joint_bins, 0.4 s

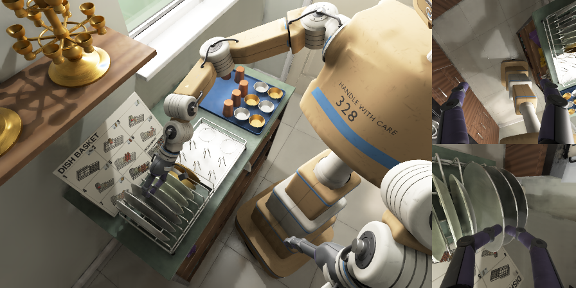R joints 67 34 -77 68 -37 -22 83, 631 -258 1092, 65 19 -74, 68 29 67, 3, tips 0 -11 144, 0 9 144. L joints 131 6 -121 71 -82 46 -123, 441 172 1338, 0 0 -100, 0 -100 0, 126, tips 0 75 146, 0 -74 147. Torso joints 731. Base. Camera 614 93 1848, -30 -44 -85, -84 55 1

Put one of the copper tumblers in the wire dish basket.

140 142 134 158 104 120 148 14 128 126 129 128 131 128 127 129 129 129 129 127 129 255 128 128 128 128 128 128 129 128 128 128
